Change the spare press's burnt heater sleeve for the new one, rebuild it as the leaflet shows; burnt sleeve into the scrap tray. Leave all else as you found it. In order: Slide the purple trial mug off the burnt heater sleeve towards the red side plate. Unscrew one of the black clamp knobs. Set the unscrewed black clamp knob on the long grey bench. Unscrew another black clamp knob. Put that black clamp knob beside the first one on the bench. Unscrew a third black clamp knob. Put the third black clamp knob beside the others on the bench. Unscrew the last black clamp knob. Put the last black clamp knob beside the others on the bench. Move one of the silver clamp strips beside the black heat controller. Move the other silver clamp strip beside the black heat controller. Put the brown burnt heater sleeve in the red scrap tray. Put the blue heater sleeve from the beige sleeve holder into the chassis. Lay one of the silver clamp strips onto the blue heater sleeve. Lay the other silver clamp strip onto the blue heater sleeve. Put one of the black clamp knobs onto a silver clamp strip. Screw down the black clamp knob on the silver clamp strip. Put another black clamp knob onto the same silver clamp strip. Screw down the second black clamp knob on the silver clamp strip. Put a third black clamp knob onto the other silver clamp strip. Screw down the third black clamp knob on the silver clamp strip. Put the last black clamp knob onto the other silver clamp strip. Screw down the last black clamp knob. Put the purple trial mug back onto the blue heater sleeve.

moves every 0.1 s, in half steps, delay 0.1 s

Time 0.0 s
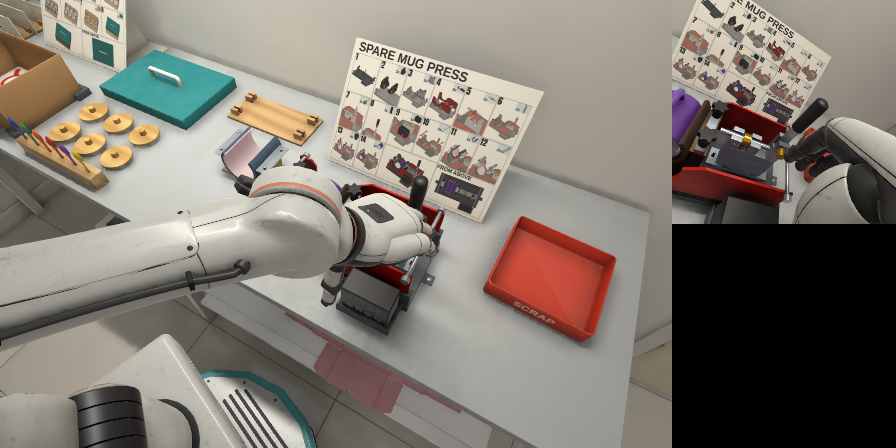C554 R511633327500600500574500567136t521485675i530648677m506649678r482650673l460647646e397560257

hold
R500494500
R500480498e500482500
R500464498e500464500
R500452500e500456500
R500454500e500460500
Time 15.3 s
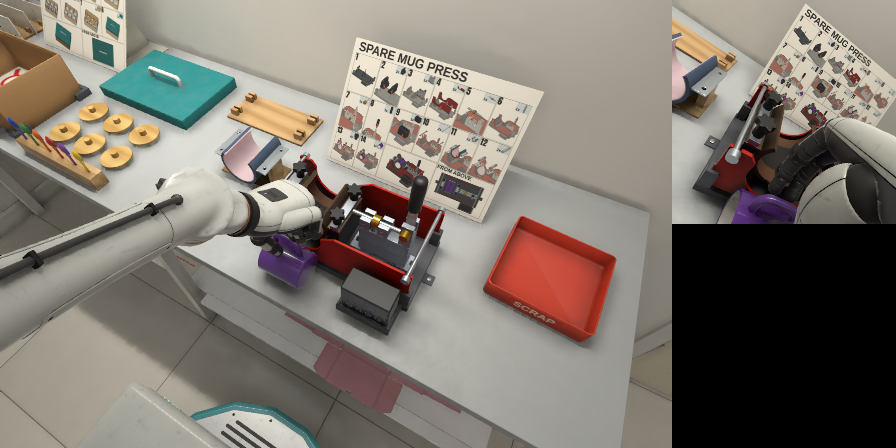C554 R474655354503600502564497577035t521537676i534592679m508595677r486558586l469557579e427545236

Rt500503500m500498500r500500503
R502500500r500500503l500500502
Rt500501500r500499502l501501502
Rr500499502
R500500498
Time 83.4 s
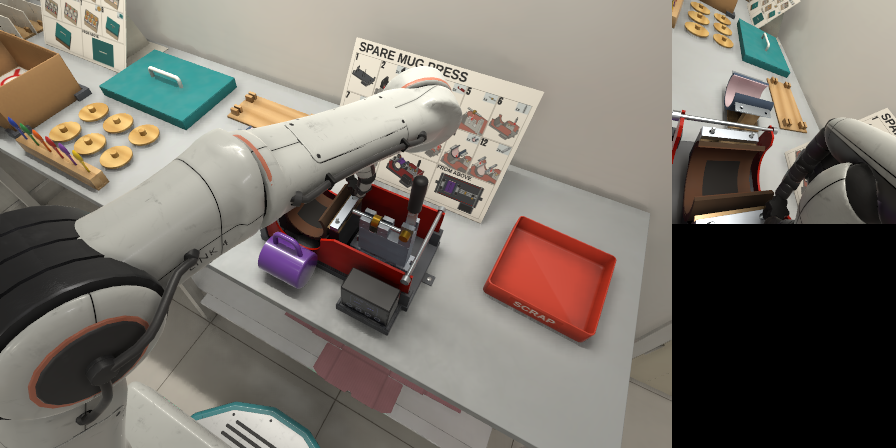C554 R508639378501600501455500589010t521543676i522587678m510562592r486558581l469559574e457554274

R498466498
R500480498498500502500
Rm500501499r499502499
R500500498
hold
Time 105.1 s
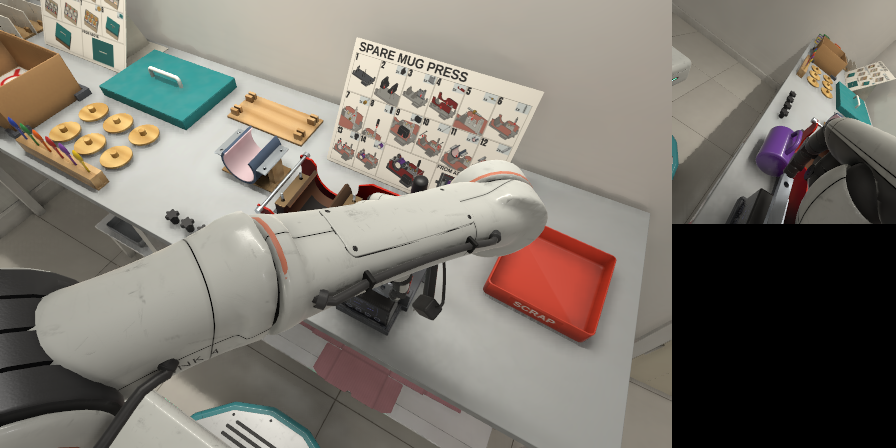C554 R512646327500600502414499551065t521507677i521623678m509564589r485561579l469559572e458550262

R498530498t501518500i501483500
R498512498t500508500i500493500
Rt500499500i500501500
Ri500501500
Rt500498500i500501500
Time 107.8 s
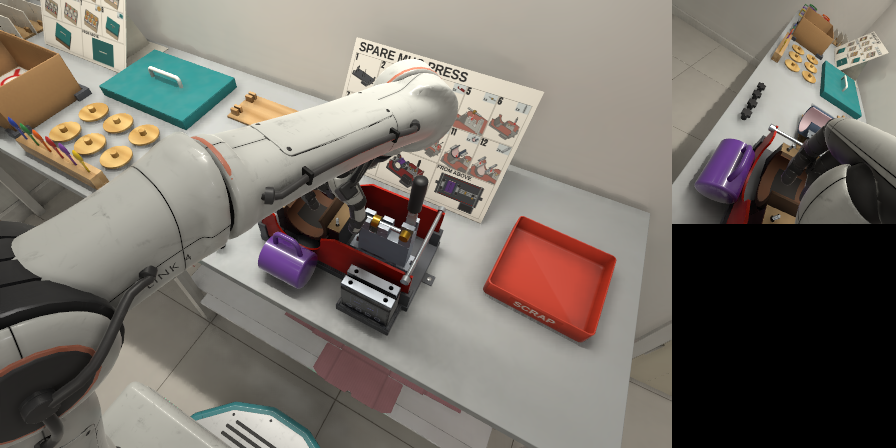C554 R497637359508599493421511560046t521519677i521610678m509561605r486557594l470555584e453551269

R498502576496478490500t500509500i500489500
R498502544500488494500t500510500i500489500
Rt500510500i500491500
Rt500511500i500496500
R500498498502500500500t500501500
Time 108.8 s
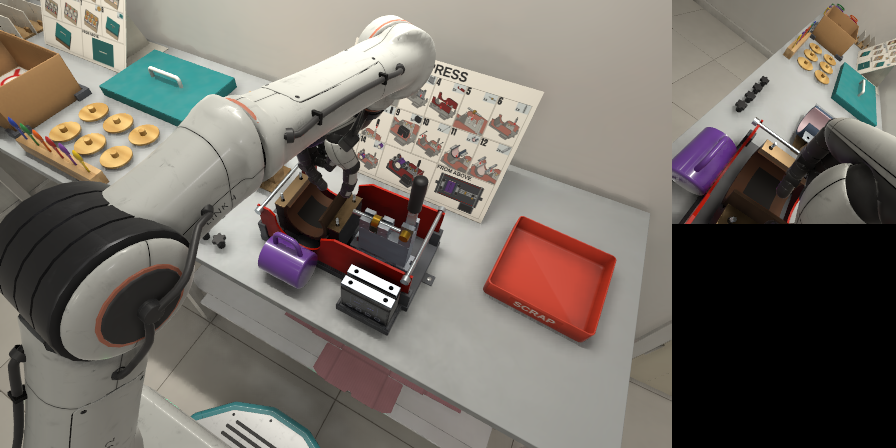C554 R497638373515599492414517549016t521539676i522591677m509562605r486557594l470555584e458558284

R500524500t501512498i502489498m500500498r500500498l500500498
R500538500t502525493i504476492m500499495r500500496l500500496
R500548498t500499501i499503501m499500501r500500501l500500501
R500542498r500500502l500500502
R502530496m500500503
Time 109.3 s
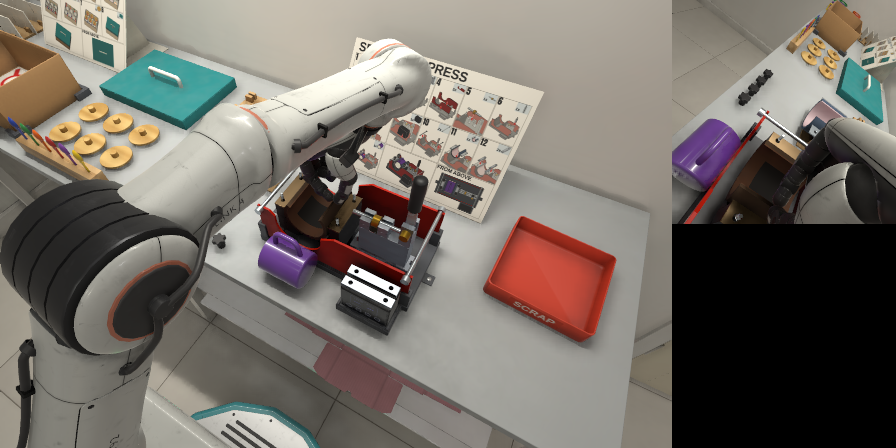C554 R497647373515599491414517549000t522551674i523581676m509562603r486557592l470555583e459559285

R502514496m500500501
hold
hold
Rt500505500i500498500
Rt500508500i501494500
hold
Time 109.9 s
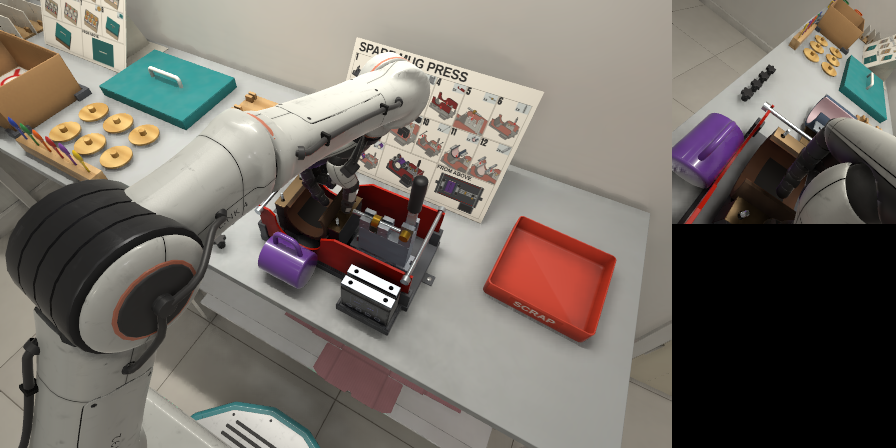C554 R497650373515599492414517549014t522541677i522591678m509562606r486557594l469556585e459559285

Rt499506500i500494500
Rt500505500i500494500
Rt500505500i500494500
Rt500506500i501494500
Rt500501500i501494500
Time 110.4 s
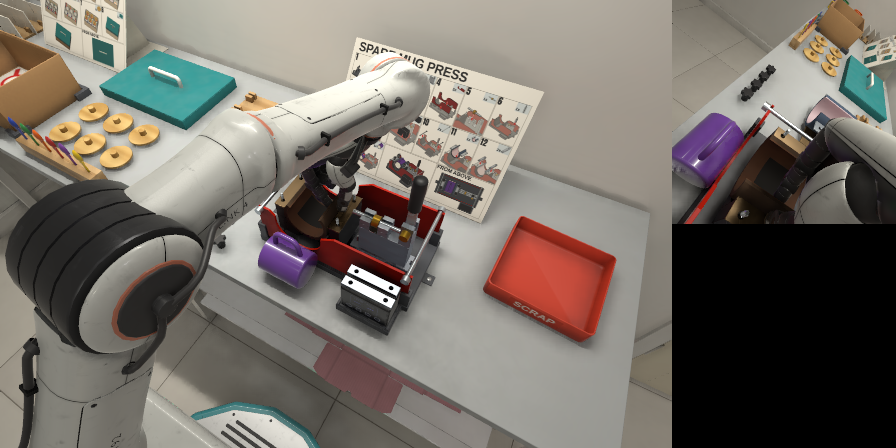C554 R497650373515599492414517549000t521551677i522581679m509562606r486557594l469556585e459559285

Rt500500499i501494500
Rt501515495i502486495m500500498r500500499l501500499
Rt503534487i505471486m500499495r500500496l501500496
Rt506549477i509458475
Rt506548476i509457474m500500495r500500496l501501496
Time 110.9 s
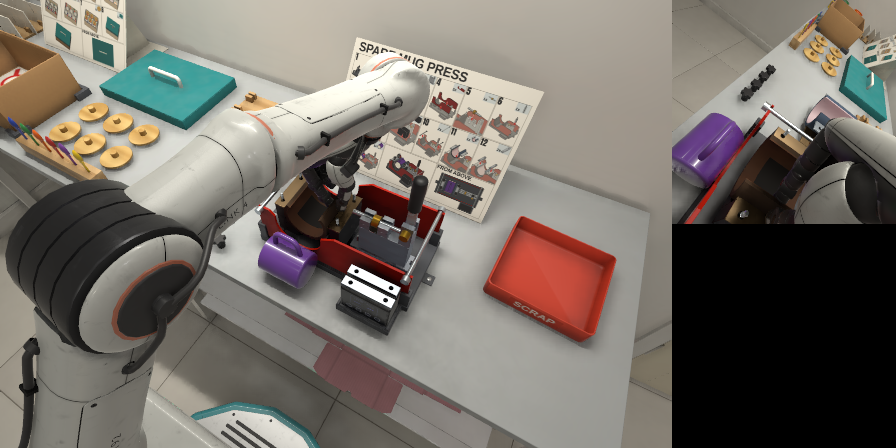C554 R498650373515598492414517549000t521554677i524577678m509562604r486557592l470556583e459559285

Ri508455474m500500495r500500496l501501496
Rt506545477r500500496
Rm500500496r500501496l500501497
R498496500m500500496r500501496l500501497
R498490500
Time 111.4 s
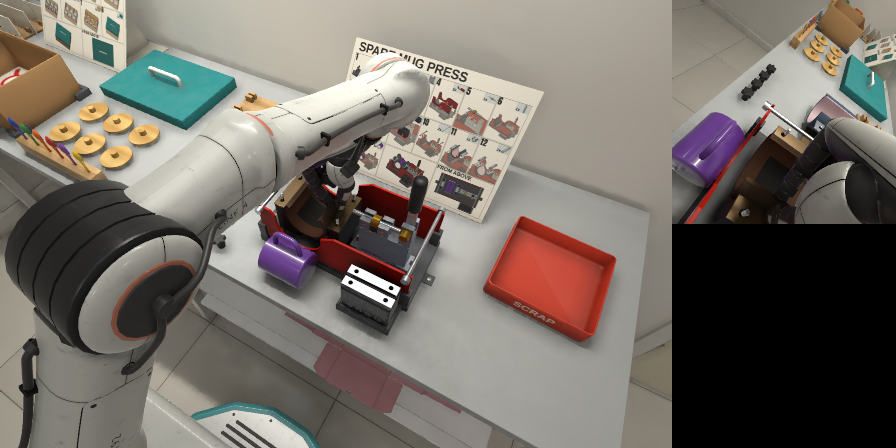C554 R498650373515598491415518549000t521556676i523577678m509562597r486557586l470557577e459559285

R498480500m500500496r499501496l500501497
R498470500
R498464498m500501497r499501497l500501498
R498456498
R498448500m500502498r500502499l500501499
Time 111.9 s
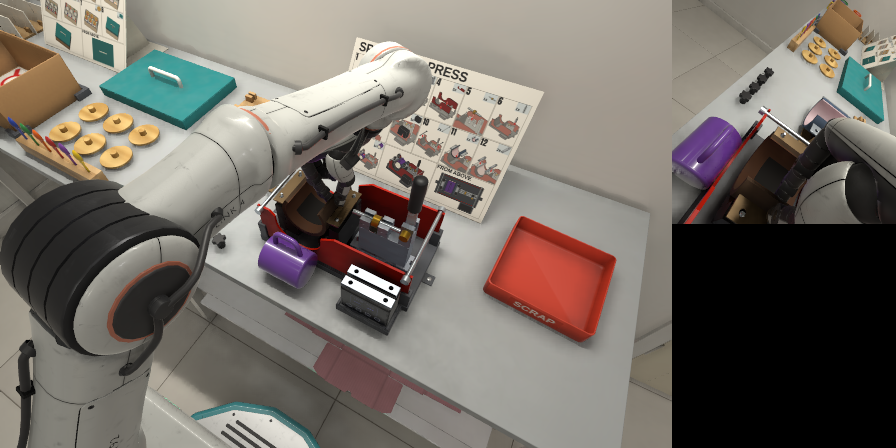C554 R498646373515598491415518549000t521556676i523578678m509562591r486558581l469559573e459559284

R498442500
R500442498
R500460498m500500499r500502499
hold
R500498498
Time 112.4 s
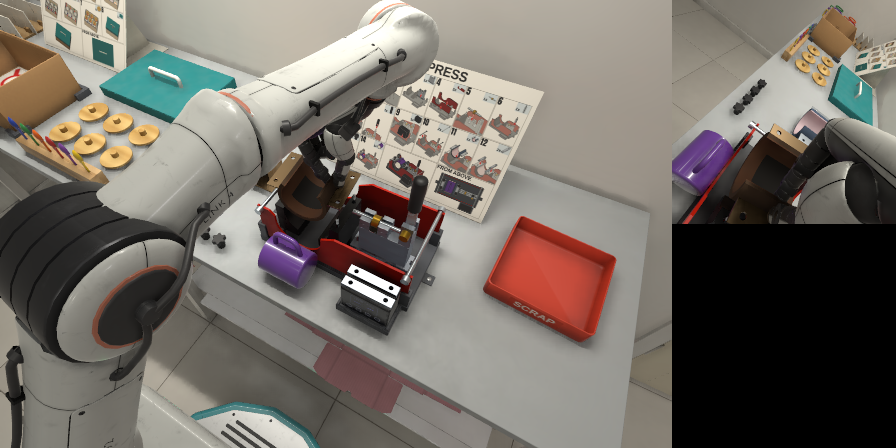C554 R497632373515598492414517549000t520557676i523578678m509564590r486560580l469560573e458558283

hold
R500494496
R500478490502506500500
R500456480506514500500t508544478
R500452452506524500500
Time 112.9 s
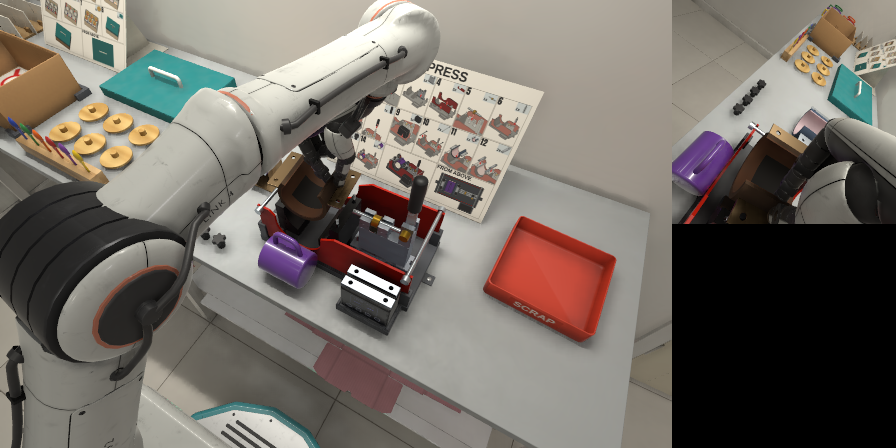C554 R498631373515598491415518550000t520557676i523578678m509564589r486561579l469560572e457557282

R504464420504532500500
R506480400502536500500
R508490394502536500500
R510498394500536502500
R514498392498538502500
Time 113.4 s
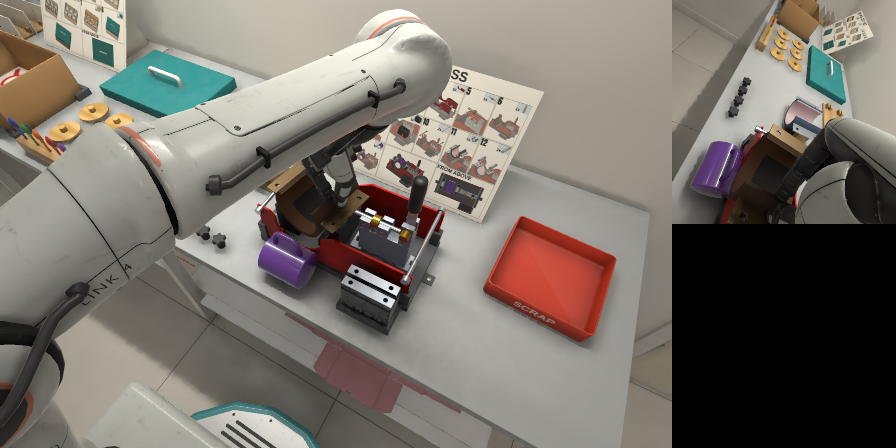C554 R499624352514599491434516573000t520557676i523578678m509564589r486561579l469560572e446547262

R524498396498540502500
R536498402498542500500
R554500410498544500500
R568500420498544500500
R580502428498546500500
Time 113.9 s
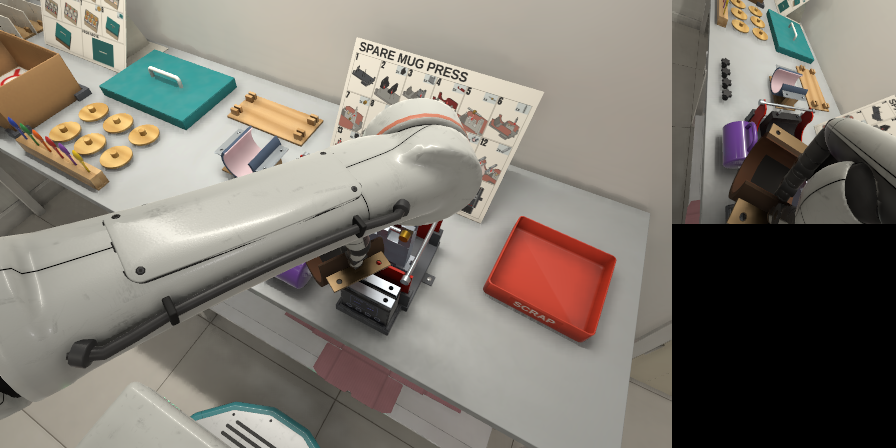C554 R507625325508599487467515593000t520557676i523578678m509564589r486561579l469560572e433544246

R586504436498546500500
R592506446498544500500t509544478
R598506456498544498500
R604508474498540498500
R606512494498536496500
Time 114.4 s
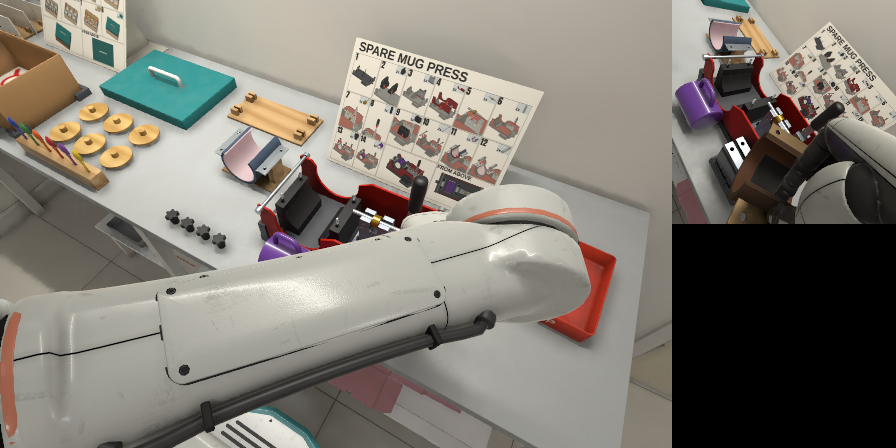C554 R530627308500599485509515598000t520557676i523578678m509564589r486561579l469560572e437544247

R604516518498530496500
R600516536498524496500
R596516548500520496500
R594516552502518496500
R594516552502516494500
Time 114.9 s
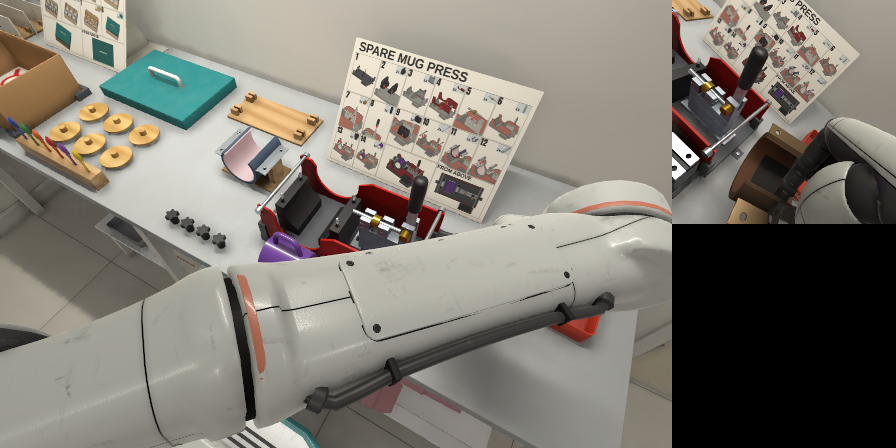C554 R557631313495598483536517592000t520557676i523578678m509564589r486561579l469560572e458549255

R596518554500516494500
R594518554502518496500
R594518554502518496500t510543478
R590518552502516496500
R588516552502516494500
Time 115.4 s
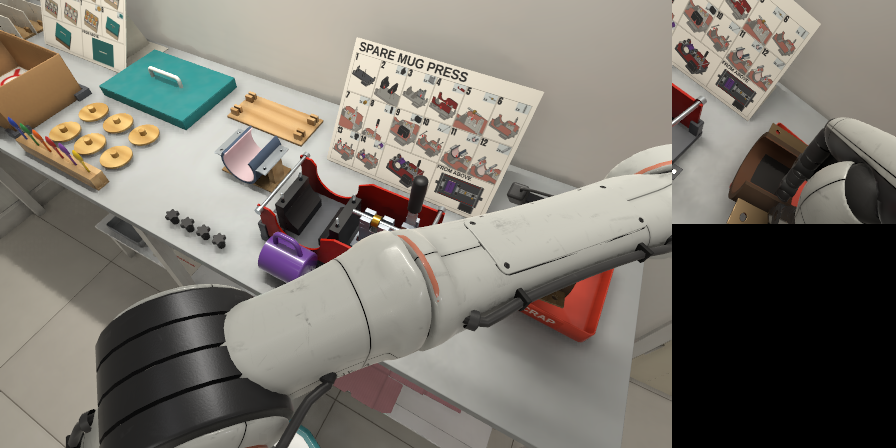C554 R583637327492598484551518584000t520557676i523578678m509564589r486561579l469560572e480563266

R578514546502514494500
R564510538502512496500
R538506524502508496500
R514500512
hold
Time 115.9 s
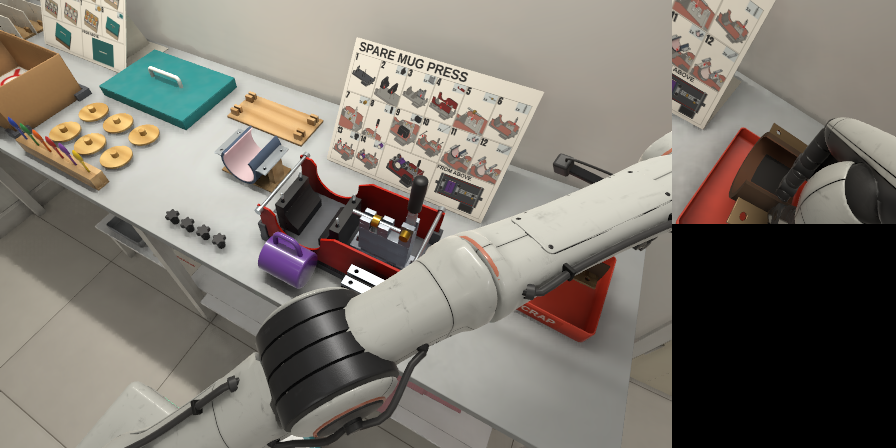C554 R601641337490598485561518577000t521557676i523578678m509564589r486561579l469560572e497583275

hold
hold
hold
R498496500502500498500
R500494502
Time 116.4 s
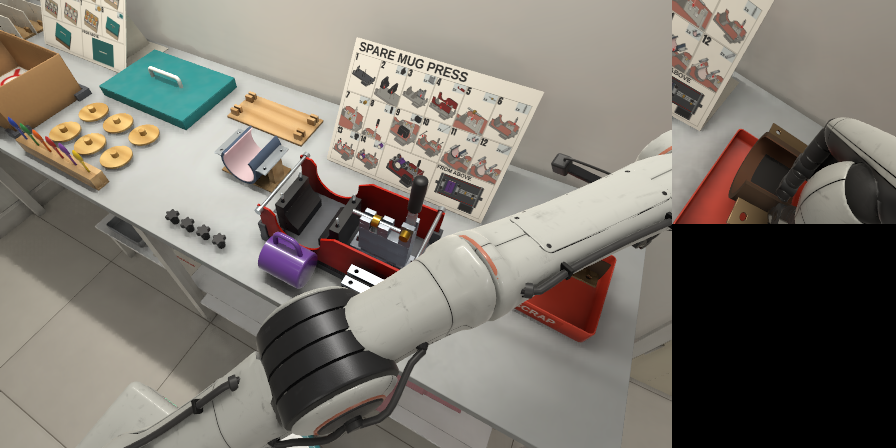C554 R602641337492599485561517577000t521557676i523578678m509564589r486561579l469560572e497583275

hold
hold
hold
R496514496498500496500t511543479
R496536492498502494500
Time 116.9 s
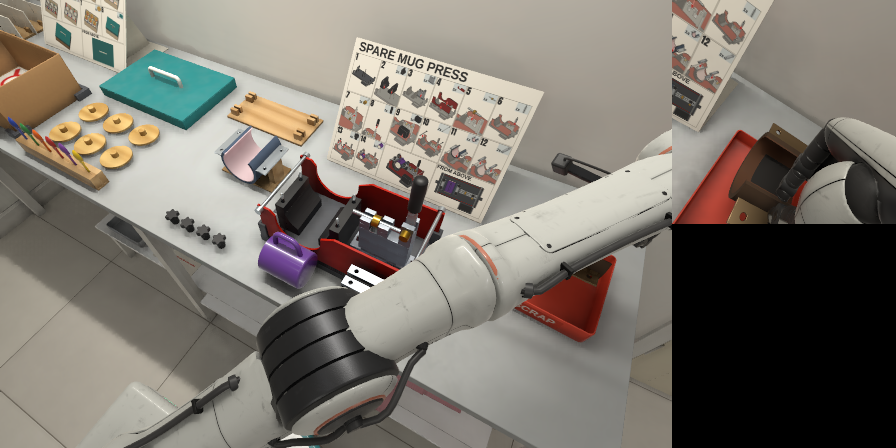C554 R602641338492599486561516577000t521557676i523578678m509564589r486561579l469560572e497583275

R496560492498502494500
R498570494
R498558498
R498536500
R498520500
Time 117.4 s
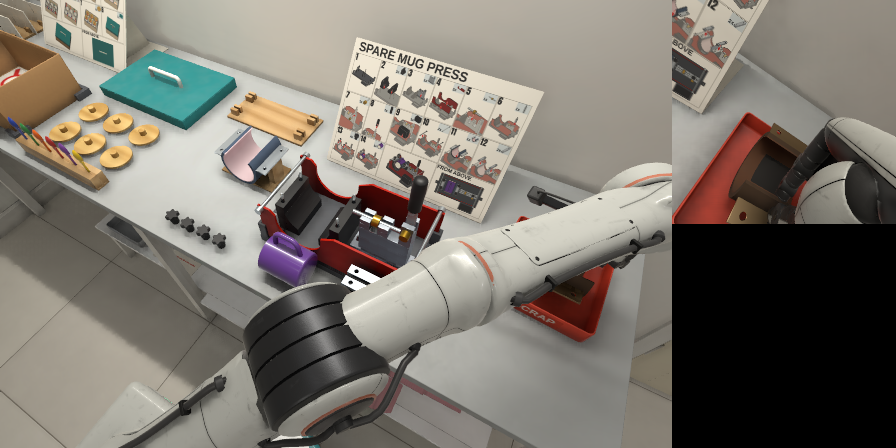C554 R602657336495598483562516577000t521557676i523578678m509564589r486561579l469560572e495580275

R498514500500500498500t508533485i507464482
R498506498t503512496i502487495
Rt500499500i500501500
Ri500502500
Rt501499500i500502500
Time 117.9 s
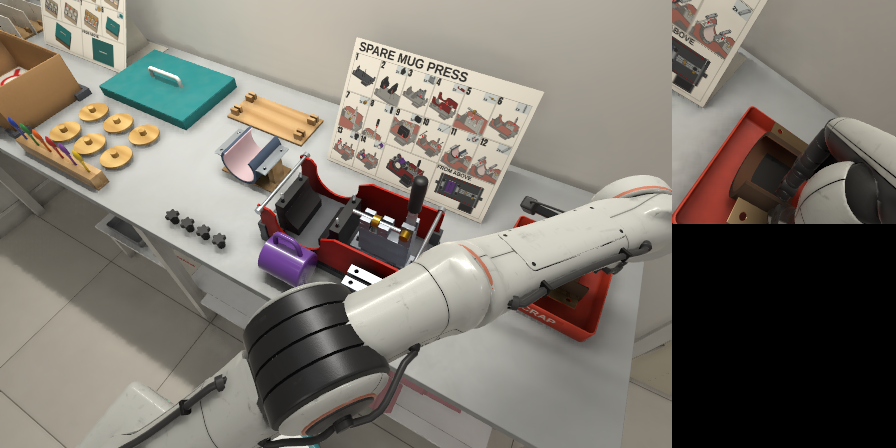C554 R602661336495598483562516577000t521555676i523578678m509564589r486561579l469560572e495580275

Rt501499500i500502500
Rt500495500i499505500m500499502r500499502l500499502
Rt500488500i498511500m500501505r500500505l500500504
Rt500487500i498509500m500500507r500498505l500498505
Rt501493500m500496508r500497509l501497508
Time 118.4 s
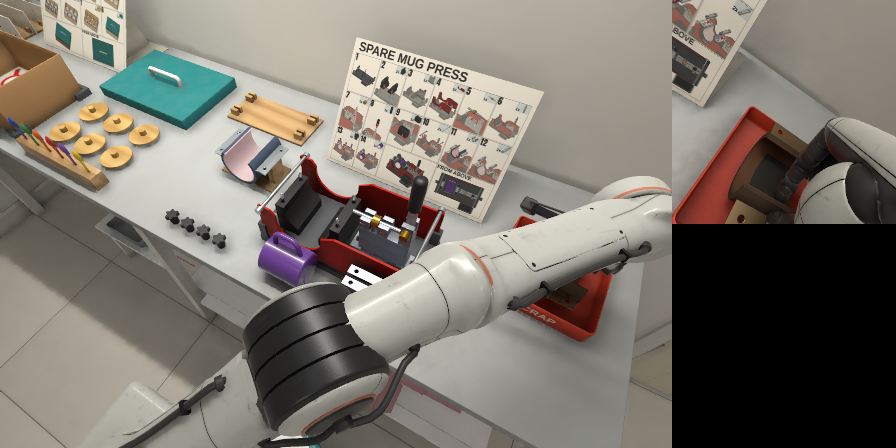C554 R602661336495599483562516577008t521546676i522587678m509564593r486561583l468559575e495580275

Rm500498509
Rt501502500r499501505l501500504
Rm500502505r500500503l501500502
Rt500501500m500500503r500500503l501500502
Rr500499502
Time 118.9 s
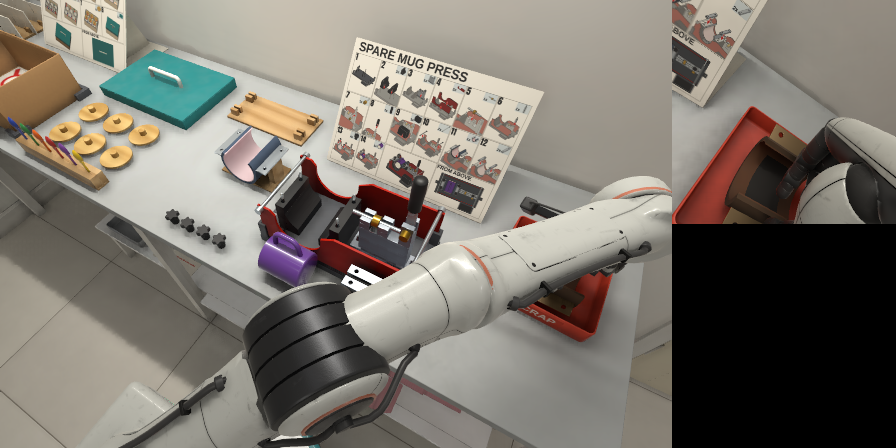C554 R602661336495599483562516577013t522542677i522591678m509562603r486558591l469556583e495580275

Rm499500502r500499502l500499502
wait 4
R496496498
hold
hold
R498498500
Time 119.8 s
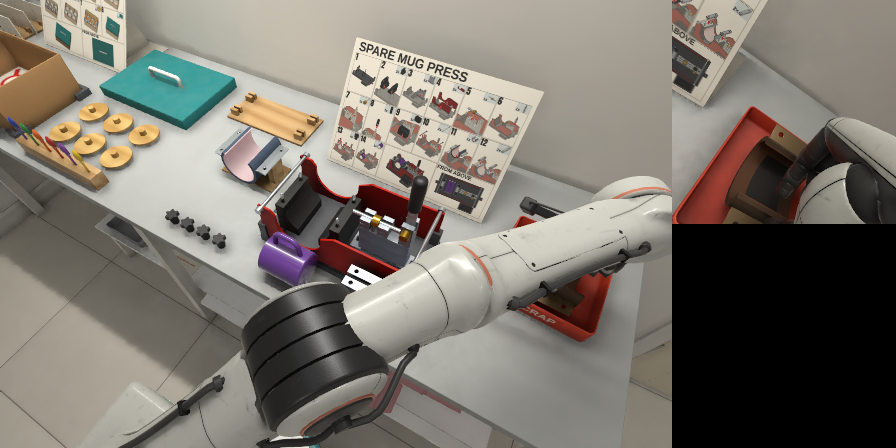C554 R602660336496599483562516577013t522542677i522591678m509562605r486557594l469555585e494579275

hold
R498484502
R498460506
R482440502500496500500
R452434492500488502500
R424440482500482502500
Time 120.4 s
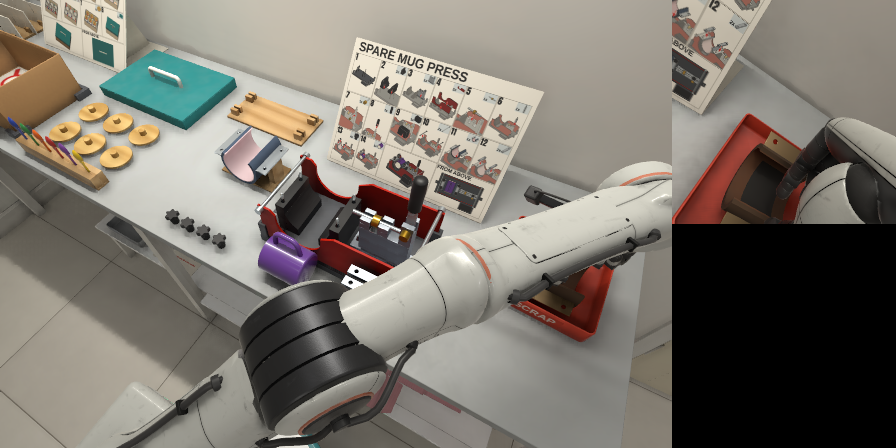C554 R601654337496599483562516577013t522542676i522591678m509562606r486557594l469555585e493578275

R406456474500478502500
R400468470500476504500
R398470470500476506500
R398470468500476506500
R398470468500476506500
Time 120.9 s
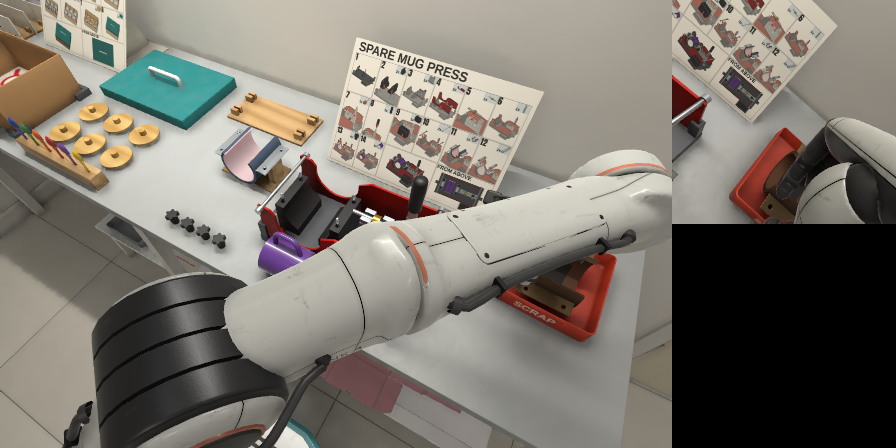C554 R577642330498599483545516588013t522542676i522591678m509562606r486557594l469555585e475559266

R398470468498476508500
R398470468498476508500
R396472470500474508500
R396472476500474506500
R396476486498474506500
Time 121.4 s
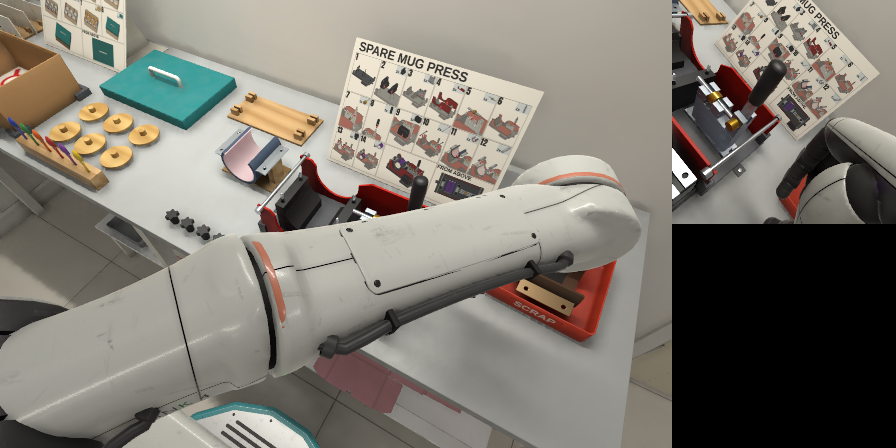C554 R550634322500599483523516596013t522542676i522591678m509562606r486557594l469555585e455548257

R392478498498470506500
R394484512498468506500
R398488526498468506500
R398492540498466506500
R402494548498466504500
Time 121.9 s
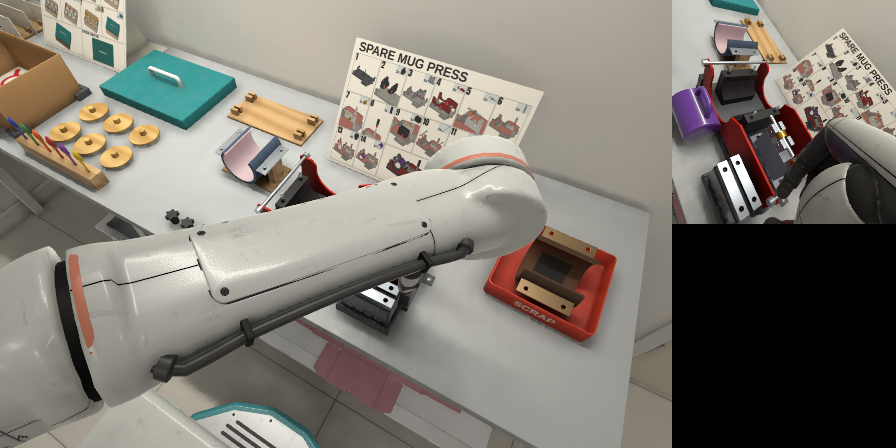C554 R522629323503599483495517598013t522542676i522591678m509562606r486557594l469555585e439545250

R404496554500466504500
R410498560500466504500
R416498566500468504500
R420500574500468504500
R428502578502470502500
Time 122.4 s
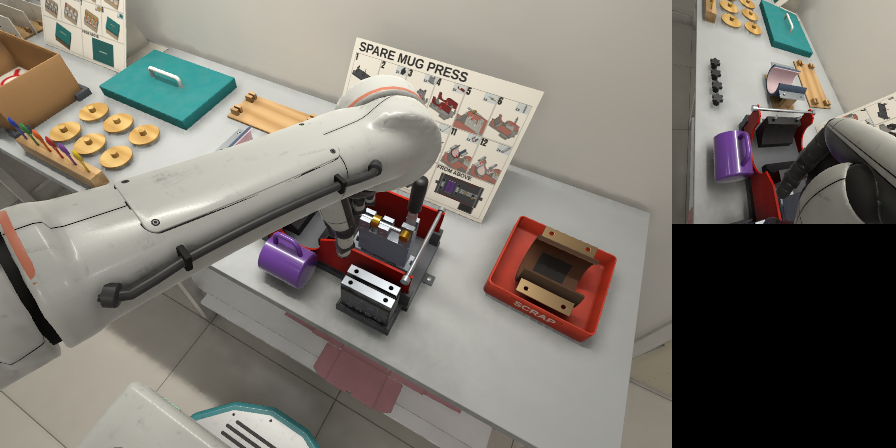C554 R498628339508598483465519592013t522542676i522591678m509562606r486557594l469555585e436544250

R436504584502470502500
R442502590502472504500
R450504594502474504500
R454504596502474502500
R454506596502474502500
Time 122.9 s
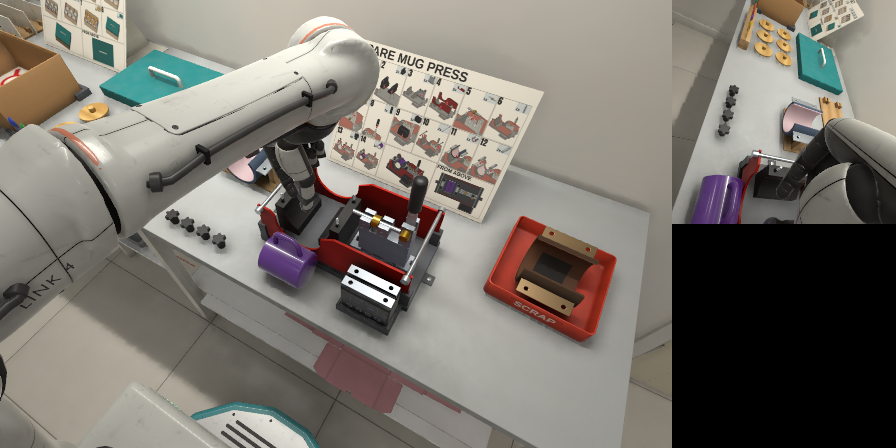C554 R481628362511598485441519578013t522542676i522591678m509562606r486557594l469555585e442547263

R454504594504474502500
R454504596504474502500
R454504598502474500500
R454506598502474500500
R454510596502476502500t500498500i500501499
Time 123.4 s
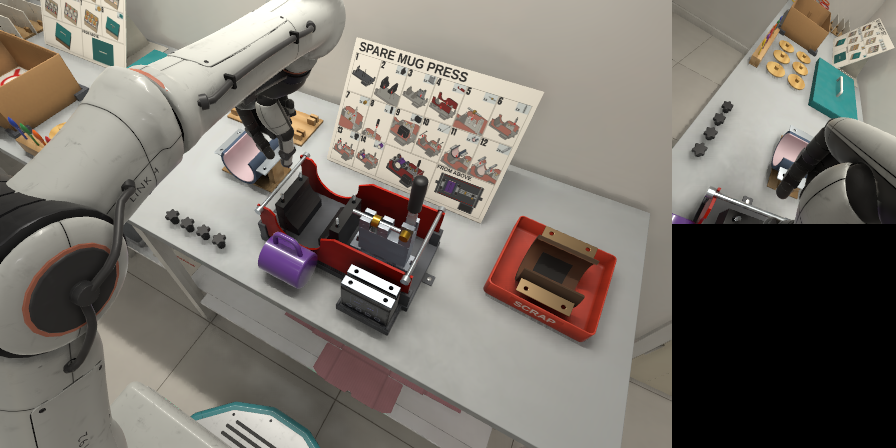C554 R469629389514598488423519562013t522542676i522591678m509562606r486557594l469555585e447556285

R454518594504478502500
R458536584504484500500i500502500
R458554578502490500500
R464562564502494500500
R474556546
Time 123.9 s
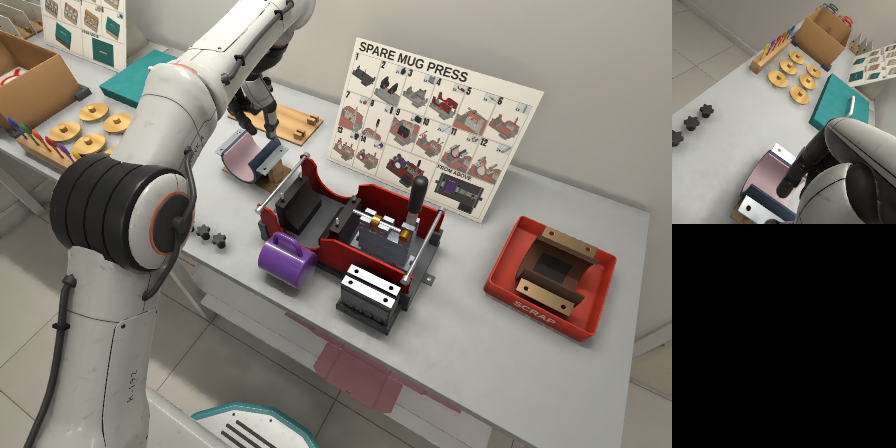C554 R457637413516598490414519547015t521541677i522592678m508563606r486557594l469555585e449575309

R484536528
R494516512
hold
hold
hold
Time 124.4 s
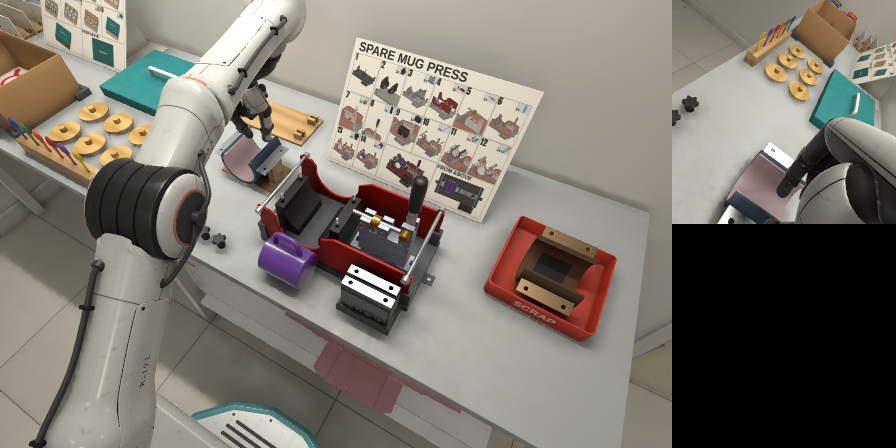C554 R453646420516598491413518546015t521541677i522592678m508563606r486557594l469555585e448582315

hold
R502500496
hold
R502498496
hold
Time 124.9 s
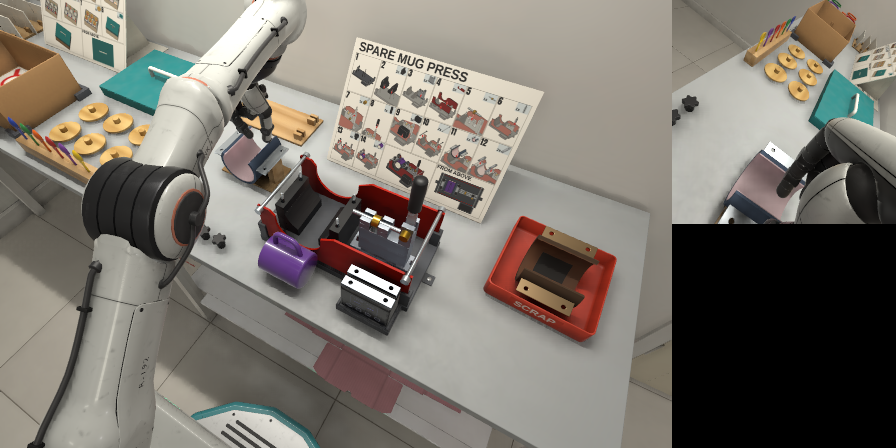C554 R453646420516598492413518546015t521541677i522592678m508563606r486557594l469555585e448581315

hold
R502520500500502500500
R502540504500504500500
R502548502500504500500
R504540498
R504534496
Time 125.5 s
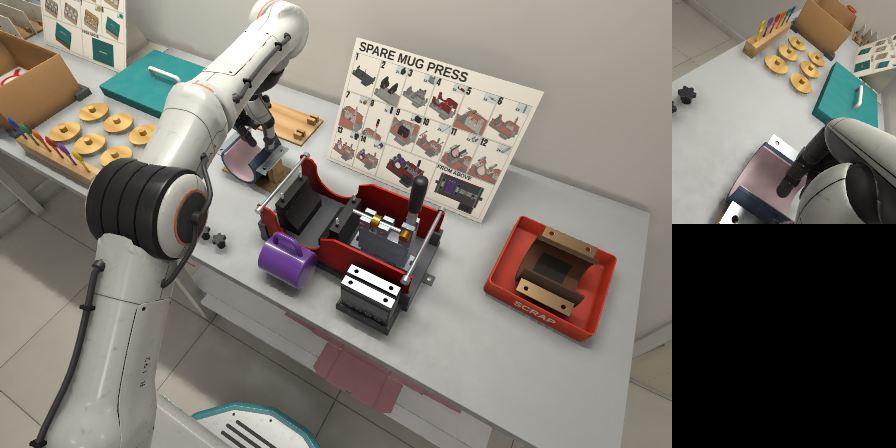C554 R453654421516598491414518548015t521541677i522592678m508563606r486557594l469555585e448582315

R506528496
R504514496
R502502496
hold
Rt500503500i500497500
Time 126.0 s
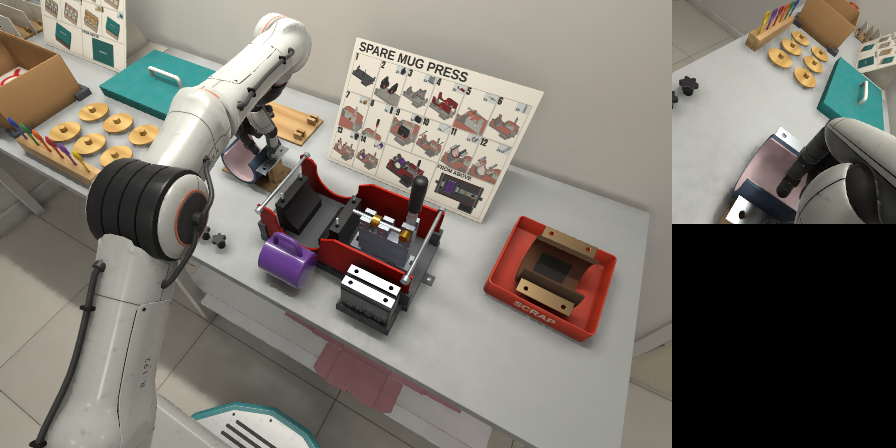C554 R454659421516598491414518548015t521541677i522592678m508563606r486557594l469555585e449582315

Rt500505500i500495500
Rt500505500i500495500
Rt500504500i500494500
Rt500504500i500495500
Rt500504500i501494500
Rt500504500i501494500
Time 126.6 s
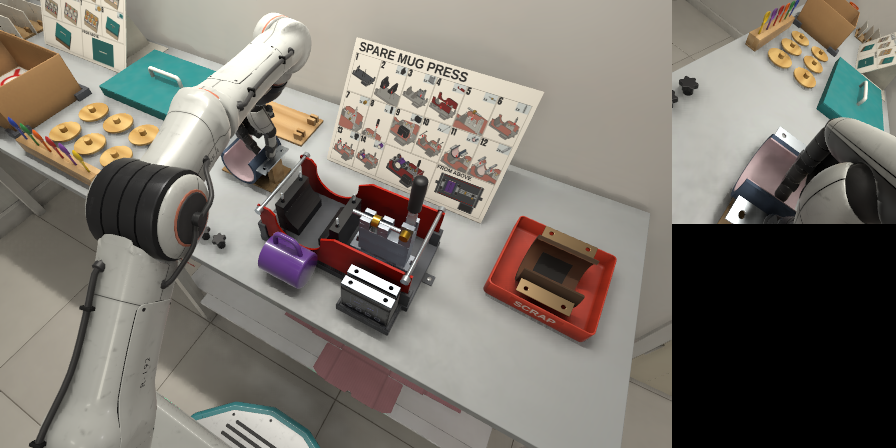C554 R454659421516598491414518548006t522547677i522584678m508562606r486557594l469555585e449582315

Rt500504500i501494500
Rt499504500i500494500
Rt499504500i500494500
Rt500507498i501491497m500499499r500500499l501500499
Rt503524490i505475488m501499496r500501496l501501497
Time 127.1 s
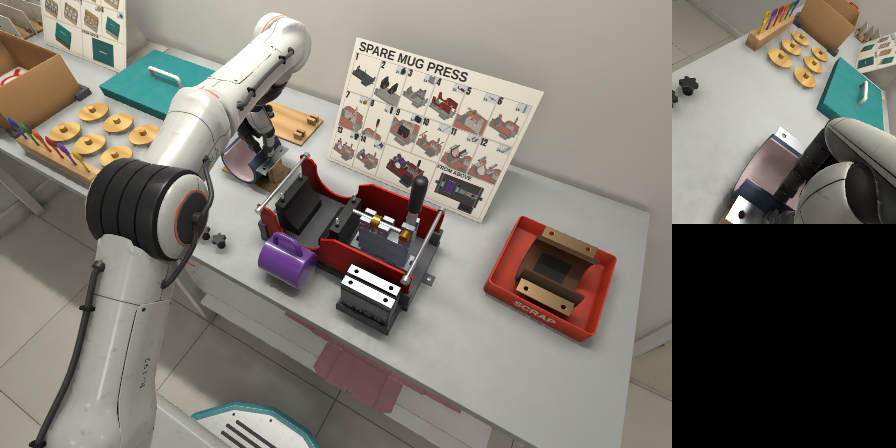C554 R454659421516598491414518548000t521551677i523578679m508562606r486557594l469555585e449582315

Rt505540481i508460478m501499495r500500496l501501496
R500496498500502502500t505544478i508456474m500500495r500500496l501501496
R500494498m500500495r500500496l501501496
R500482498m500500495r500500496
R500466496t506542479m500500496r500501496l500501497
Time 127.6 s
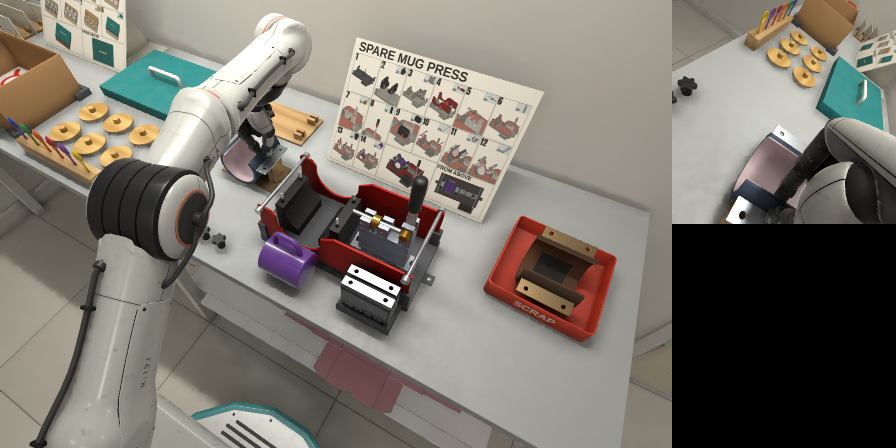C554 R454660421515598491415518549000t521555675i524576678m509562599r486557589l470556580e449582315

R500446496m500500496r500501496l500501497
R500434498m500500496r500501496l500501497
R500430498
R500438496t508542480m500501496r499501497l500501497
R500462496
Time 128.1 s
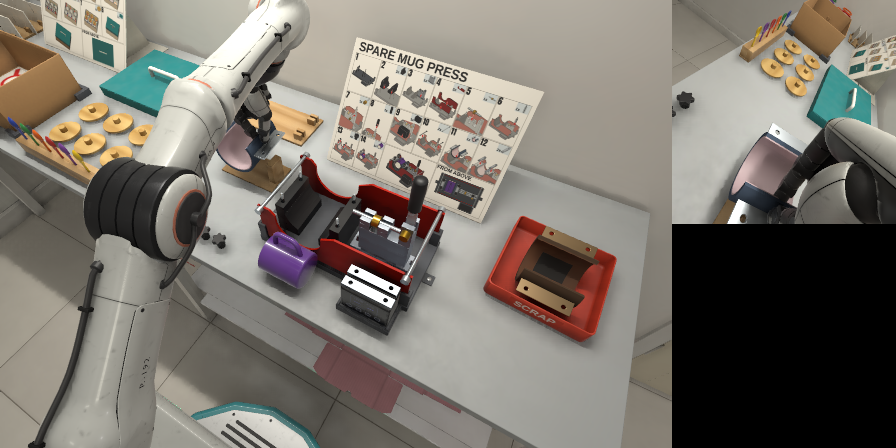C554 R454646421515598491415517549000t520555675i524576678m509562593r486558583l470558575e449581315

hold
Rm500501498r500502498l500501499
hold
R502492496
R512474484502504500500
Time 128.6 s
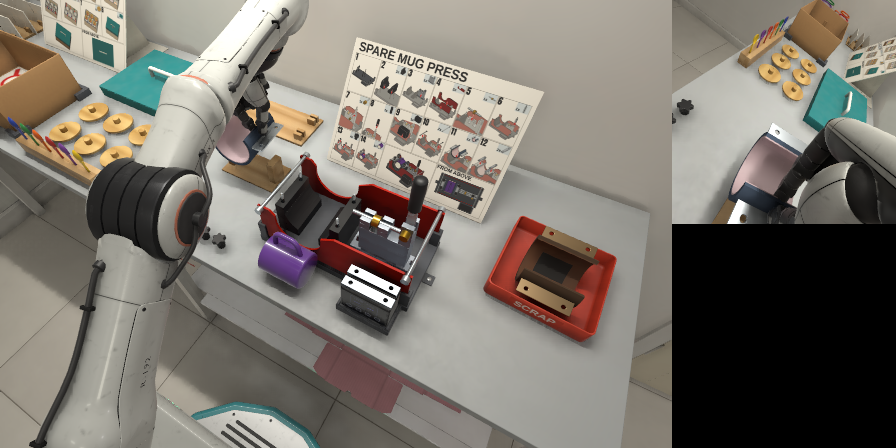C554 R454642421515598491415518549000t520555675i524576678m509563589r486560580l469560573e449582315

R526454470504508500500
R542434452506512500500
R552430440506514500500
R560444428504512500500
R564464420
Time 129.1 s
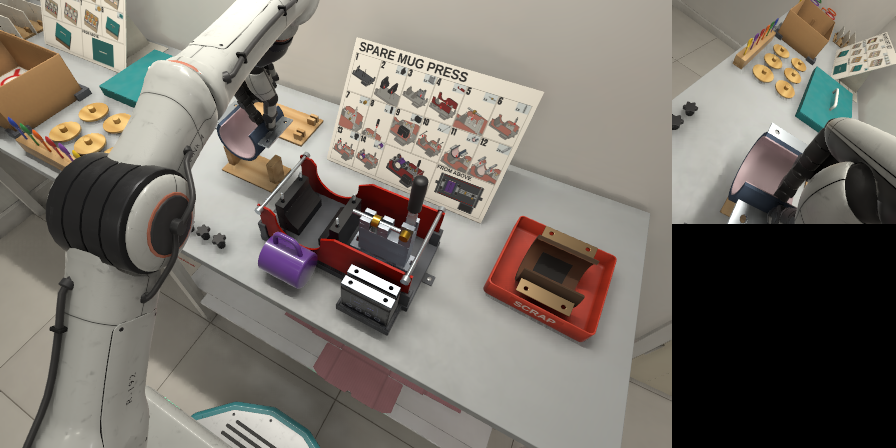C554 R462630412515599493419516557000t520555675i524576678m509564589r486560580l469560573e450569304

R568480416
R572484414
R572488416498500500500t509542480i509456475r499501499
R574494418
R576502420
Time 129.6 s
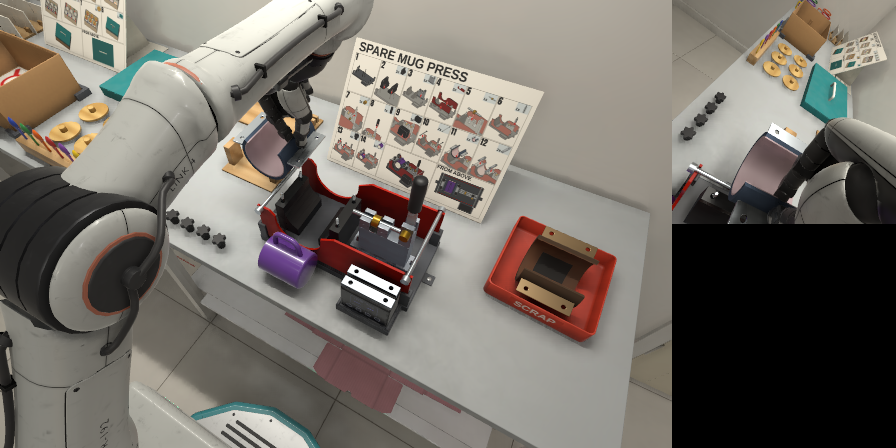C554 R481624390515599495421516559000t520555675i524576678m509564589r486561580l469560573e452558286

R574514424
R554540444
R534566466
R516572484
R504558494
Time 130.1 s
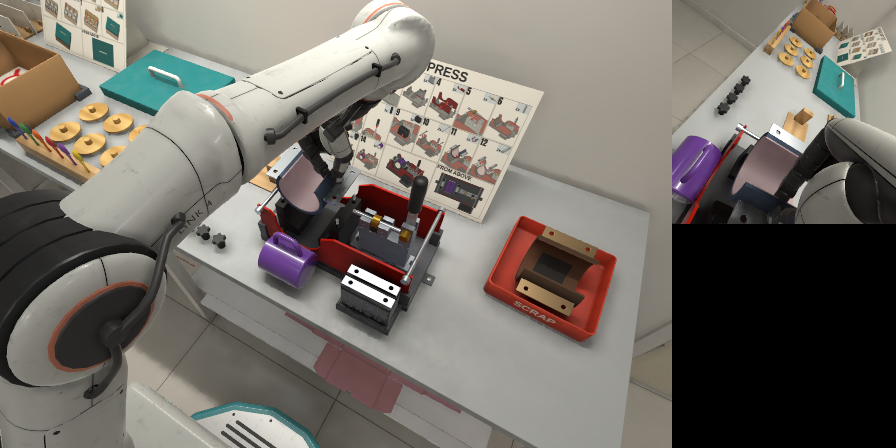C554 R497633374515599494421516559000t520555675i523576678m509564589r485561579l469560572e455555279

R498530496
R498508498
hold
hold
R500506498
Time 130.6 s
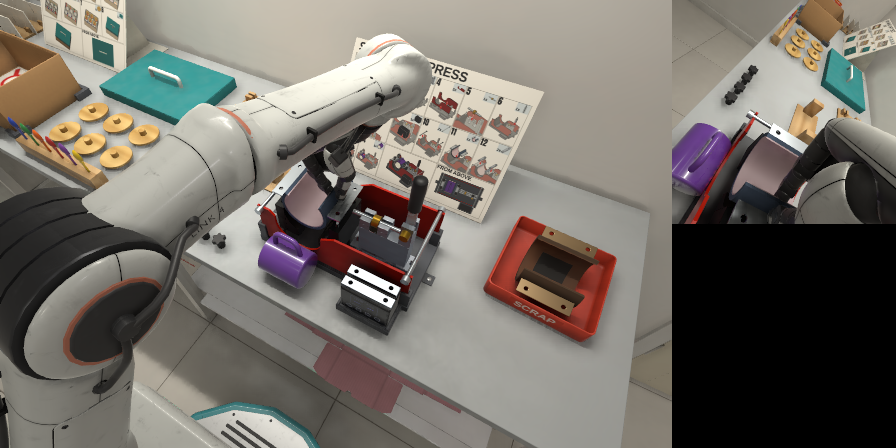C554 R498641373516599493421517559000t520555675i523576678m509564589r485561579l469560572e456556280

R500514498t510542480
R500518498
R500512498
R498510498
R498506498
